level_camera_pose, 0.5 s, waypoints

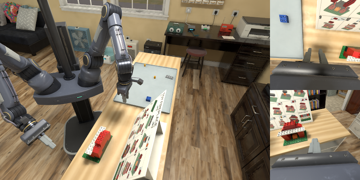R -371 637 340, 74 53 -41, -49 0 -87, 0. L -54 628 634, 0 100 0, -33 0 -94, 25. Base. Camera 765, 0 66 75, 100 0 0
R407659335574553459451500413000 L486657409500600500467500406025 B500500500

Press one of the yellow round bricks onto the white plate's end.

R407659335574553459451500413001 L512662452500600500467500405025
